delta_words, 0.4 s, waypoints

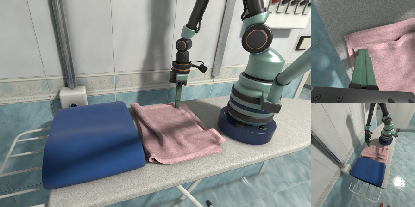R 104 345 643, 1 100 0, -2 0 -100, 0. Camera 1244, 2 47 88, 100 -5 0

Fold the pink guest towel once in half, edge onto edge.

R right 13 down 1 away 9 tipaway 0
